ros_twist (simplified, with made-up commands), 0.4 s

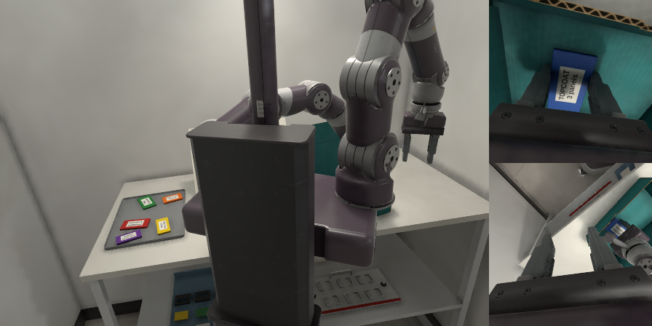R 285 -312 279, -1 1 -100, -1 100 1, 50. L 414 -149 17, 0 0 -100, -69 72 0, 54. Base. Camera -624 -211 659, 83 39 -41, 39 -92 -9

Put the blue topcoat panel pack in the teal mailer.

right_twist: {linear: {x: -0.003, y: 0.009, z: 0.000}, angular: {x: 0.00, y: 0.00, z: 0.00}}
right_gripper: {position: 0.050}
left_twist: {linear: {x: -0.001, y: 0.005, z: 0.000}, angular: {x: 0.00, y: 0.00, z: 0.00}}
left_gripper: {position: 0.044}
cmd_vel: {linear: {x: 0.000, y: 0.000}, angular: {z: 0.000}}
